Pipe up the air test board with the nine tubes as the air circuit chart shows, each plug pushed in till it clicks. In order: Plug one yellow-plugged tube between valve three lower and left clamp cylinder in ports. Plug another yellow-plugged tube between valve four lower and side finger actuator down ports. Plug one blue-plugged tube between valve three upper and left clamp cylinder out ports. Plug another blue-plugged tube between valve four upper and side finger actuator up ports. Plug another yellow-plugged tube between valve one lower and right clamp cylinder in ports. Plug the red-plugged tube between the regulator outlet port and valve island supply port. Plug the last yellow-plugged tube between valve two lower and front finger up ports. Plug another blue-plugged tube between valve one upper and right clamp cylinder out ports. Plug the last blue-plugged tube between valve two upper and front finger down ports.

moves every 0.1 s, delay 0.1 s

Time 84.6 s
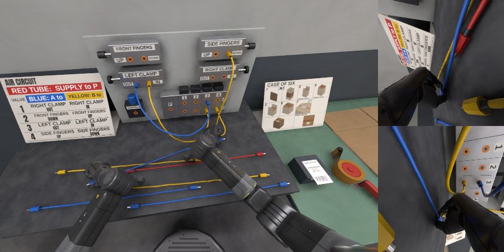C548 R535652364567571521476494597004t513533625i516560626m506543574r490540566l479539560e563624274 L406652313432570478536506407003t513467625i515441627m506456574r490460566l478461559e414628231 E500548

Rt505529488i505472488 Lt505473489i506528487
Ri504473487m500500497r500500497l501500497 Lt505472488i506530485m500500497r500500497l501500497
R499497499499498500500m500500497r500500497l501501497 L502496501500501500500m500500497r500500497
R499484498499496500500m500500497r500500497 L502484502500503500500i506530486m500500497r500500497l500500498
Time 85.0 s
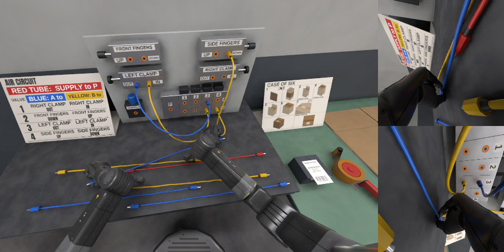C548 R535652364567571521476494597000t512536624i516559626m506543571r490540563l479539556e563624274 L406652313432570478536506407001t513465624i516442626m506456571r490460563l479461557e414628231 E500548

R499473499500493500500t505525490i504476489m500500497r500500497l500500498 L502473504500506500500t504475490i505526488m500500497r500500497l500500498
R498470502500489500500t504517494i503484494m500500497r500500497l500500498 L502470506500509500500t503483494i503518493m500500497r500500497l500500498
R498471505500485500500t504513496i502487496m500500497l500500498 L502471508500511500500t503486496i503515495m500500497l500499498
R498472508500483500500m500500497r500501497l500501498 L501472509499513500500m500500497r500499497l500499498
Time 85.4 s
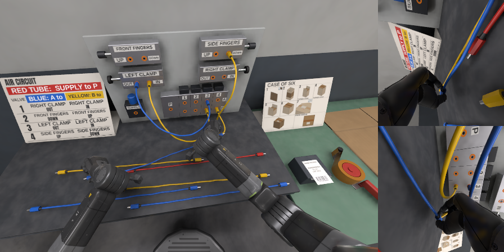C548 R534642365564571529464495593001t512535624i517559626m506544567r491540559l479540553e567623275 L406642315431570485527506404002t513466625i516442626m506456567r490460560l479460554e411627232 E500548

R498473509500482500500t504515495i501485495m500500497 L501473509499514500500m500500497l500499498
R498474509500481500500t504518494i502482493l500501499 L501473510500515500500m500500497l500499498e478489505
R497475508500480500500t504521493i503479492m500501498r499501499l500501499 L501474511500515500500
R496475508500480500500t505524491i504477490 L502474512500516500500m500499499r500499499l500499499
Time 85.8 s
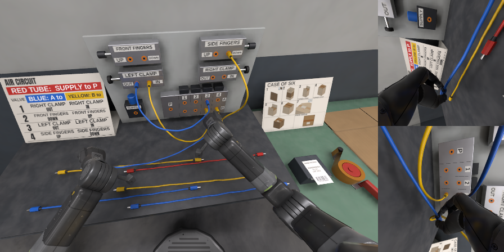C548 R533631369555570545441495580001t513535624i516559626m506544564r491540557l479541552e575620277 L406631320429570499507506400002t513466625i517442626m507456564r490459557l478459552e404624233 E500548

R495475509500480501500t505526489i504475488r499502499 L504476512500517499500
R494477509500481501500t505529488i503472487 L505477513500518499500
R493479507500481501500 L507478513501518500500t503484495i501517494r499498499
R491481502500481500500 L510478514501518500500
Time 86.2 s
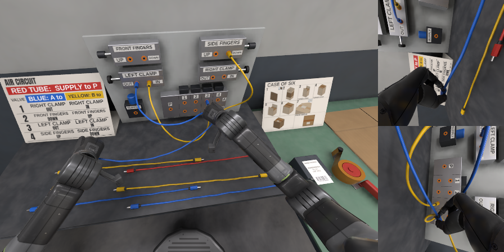C548 R529622373540571558421495561001t512535624i516558626m506545563r490542556l478542551e583614281 L408622325431571516483505402003t513466625i517442626m507455563r490459556l478458551e396619236 E500548

R492483494500482500500r500501500 L516478515501518499500t504481493i503520492
R493487485499483500500 L522478516501517498500t504485495i503516494
R496491476499485500500 L530478516502516497500t503485495
R497495468499487500500 L536478517502514496500
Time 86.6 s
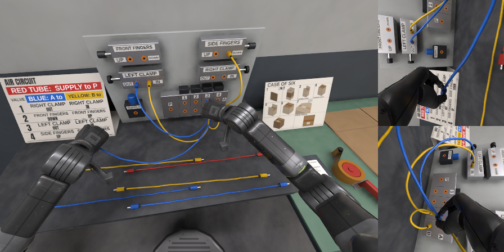C548 R525616369525571566408495540001t512535624i516558626m506545563r490543556l478542551e591608283 L415613332438571533460507409002t513466625i518443627m507455563r490457556l478458551e390614241 E500548

R498499463499489500500 L542478517503513495500
R500501461499490500500 L545478517503512495500i502515495
R501502462498490499500 L547479517503512495500
R502502467498491499500 L548479518503512495500
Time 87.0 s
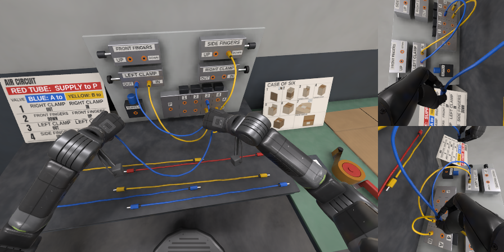C548 R524615354515571569403496525001t512535624i516558626m506545563r490543556l478542551e599607277 L433604340450573546444513418003t513466625i517442626m507455563r490457556l478458551e395615254 E500548

R502502473499491499500 L548478518503512494500
R503502478499492500500t506526490i505475489 L548478518503512494500
R504502483499492500500t505518494i503483493m500501499r500500499 L547478518503512495500t504482495i502518493
R505502489498492499500t504515496i502486495 L548478518503512495500t504484496i501516494
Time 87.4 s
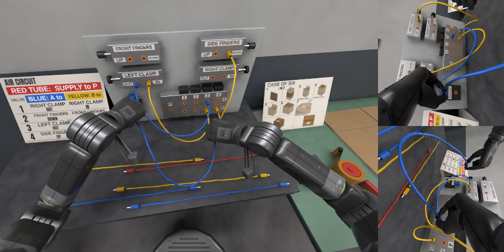C548 R525616344507572569401497513001t512535624i516558626m506545563r490543556l478542551e607604271 L453596348464574556433521429003t513466625i517442627m507455563r490457556l478458551e405616270 E500548

R505502495499493499500 L547478518503512494500t505482495i502518493
R506501500499493499500 L547479518503512494500t504484495i502516494m500500499
R507501505499494500500t503516495m500500501 L546479518503512494500t504483494
R509501511499494500500 L546478518504512495500t504480493i503519493
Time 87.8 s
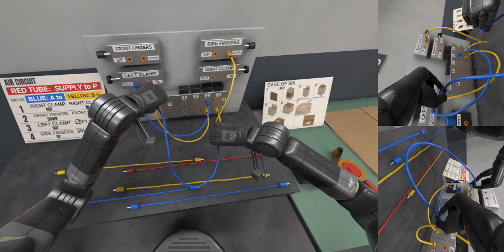C548 R527617342501573568400499502003t513534625i516559626m506546562r490543556l478541551e612600269 L473587356479574564424528442003t514467625i516443626m507455563r490457556l478458551e416613283 E500548

R510502516499494500500 L547478518504512494500t504477492i504521491
R510501521500495499500 L547478518503512494500t505475491i505524490
R510501526500495499500 L547478518503512494500t505473489i505526488e516480524
R511501531499495500500 L545478518504512495500t506470487i506528486e507473525
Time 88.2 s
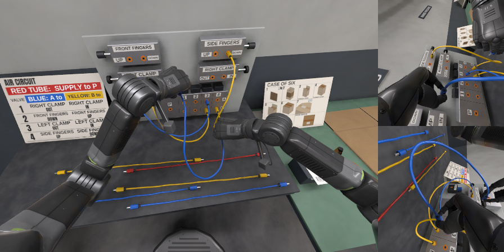C548 R531618349496574568400499495003t513534625i516559626m506545563r490543556l478541551e614596271 L493579363496572569417536457003t513467625i516443626m507455562r490457556l478458551e427608293 E500548

R513501538499496500500 L545479518504512495500e500466527
R513500542500497500500 L544479518503512494500t505471488e502465525
R512501543500497499500 L541480518503511494500e503466522
R511500543500497499500t504517494i503484494 L538481517503510494500e504465520
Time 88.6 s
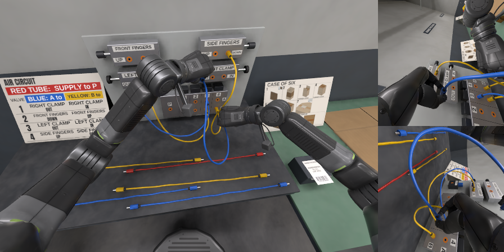C548 R536619365492574566401499489003t513534625i516559626m506545563r490543556l478541551e611593278 L513570371512569571414543472002t513466625i516443626m507455562r490457556l478458551e430595304 E500548

R508500541t504516495i503485495 L531484518502509495500e505470516
R505499537501499500500 L522487519502507496500e509478511
R500499530t503518494i502483494 L514490520502505497500
R496499524t503516495i502485495 L507493520501503498500
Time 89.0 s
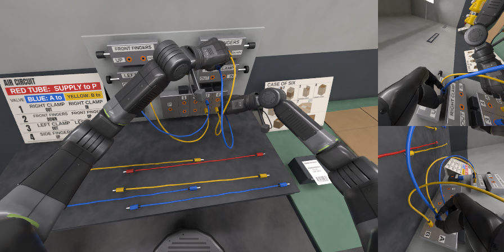C548 R539620382490574566401499486002t513535625i517559626m506545563r490543556l478541551e603592287 L526565379524566571414549483002t513466625i516443626m507455562r490457556l478458551e432583310 E500548

R493499519500500499500t503518494i502483494 L501496521
R491498516t503516495i502485495 L498498521
R492498511 L496499517
R495498505 L497498508t506473489i505525488
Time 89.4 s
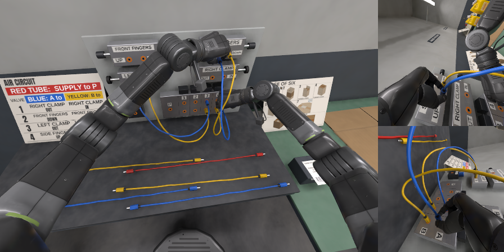C548 R537620390491575566401500486002t513535625i516559626m506545563r490543556l478541551e596591294 L527564388526566571414550485002t513466625i516443626m507455562r490457556l478458551e436579312 E500548

Lt506475491i504523490
L499498498t505483495i503516494
Lt505485495i502514495
hold
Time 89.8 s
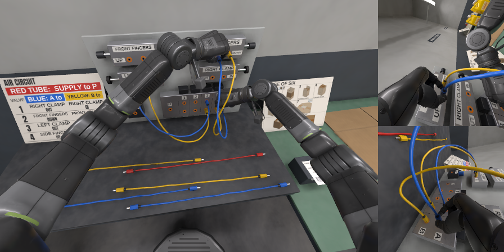C548 R536620391491574566401500486003t513535625i516559626m506545563r490543556l478541551e595591295 L527564389526566571415550485003t513467625i517443626m507455562r490457556l478458551e436578313 E500548

R499499499
L498499499
R498498498 L497499498
L496499497
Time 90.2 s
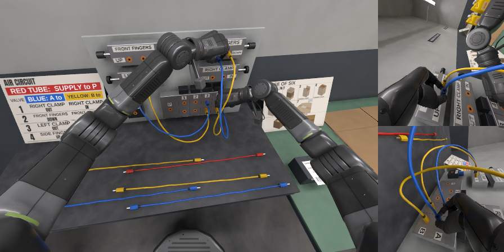C548 R536620391491574566401500486003t513535625i516559626m506545563r490543556l478541551e595591295 L526564389526565571415550485003t514467625i516443626m507455562r490457556l478458551e436578313 E500548

R498498498
hold
hold
hold
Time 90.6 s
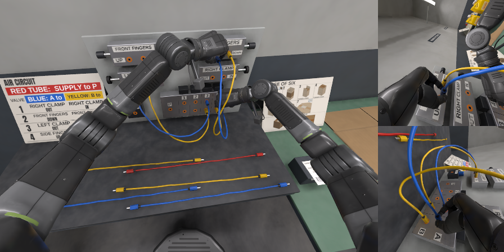C548 R536620390491574566401500486003t513535625i516559626m506545563r490543556l478541551e595591295 L526564389526565571415550485003t514467625i516443626m507455562r490457556l478458551e435578312 E500548

hold
hold
hold
Rt502515495
hold
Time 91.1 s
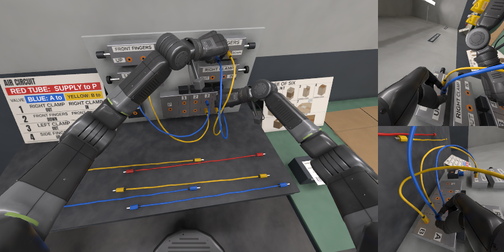C548 R536620390491574566401500486003t513535625i516559626m506545563r490543556l478541551e595591295 L526564389526565571415550485003t514467625i516443626m507455562r490457556l478458551e435578312 E500548

hold
hold
hold
Lt502484495
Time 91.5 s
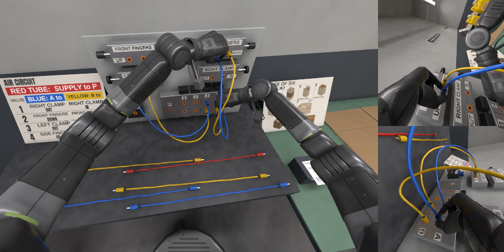C548 R536620390491574566401500486003t513535625i516559626m506545563r490543556l478541551e595591295 L526564389526565571415550485003t514467625i516443626m507455562r490457556l478458551e435578312 E500548

hold
hold
hold
hold
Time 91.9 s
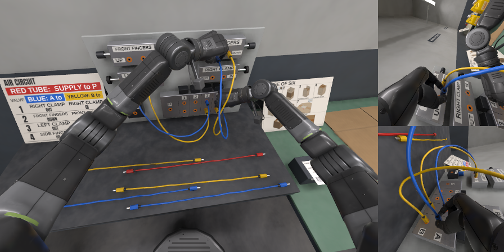C548 R536620390491574566401500486003t513534625i516559626m506545563r490543556l478541551e595591295 L526564389526565571415550485003t513467625i516443626m507455562r490457556l478458551e435578312 E500548

hold
hold
hold
R498499501500504500500 L500498503502497500500
R497498503500508500500 L501497506503494500500
